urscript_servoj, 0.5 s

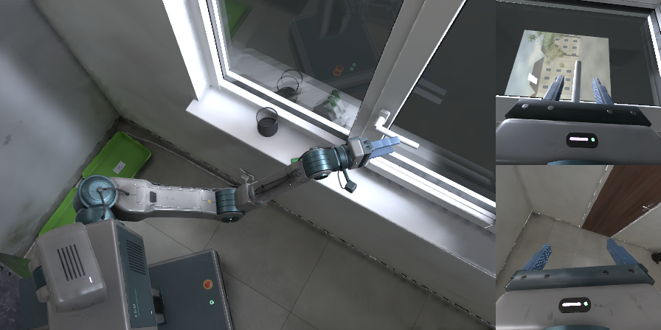R joints 37 118 122 85 -91 -137, 384 -563 552, 53 -54 -66, -47 -83 30, 110. L joints 57 -9 78 -10 -45 92, 900 162 436, 100 0 0, 0 0 -100, 55. Torso joints 880. Camera 482 -186 1546, 2 33 -94, 97 -24 -6
servoj([0.6477, 2.0579, 2.1321, 1.4842, -1.5952, -2.3875]) # right
rq_move(0) # right
servoj([0.9952, -0.1514, 1.3626, -0.1764, -0.7840, 1.6128]) # left
rq_move(127) # left
set_torso([0.880])

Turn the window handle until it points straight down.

servoj([0.6507, 2.0557, 2.1326, 1.4836, -1.5981, -2.3883]) # right
servoj([1.0976, -0.1306, 1.1339, -0.1870, -0.6601, 1.6572]) # left
rq_move(220) # left
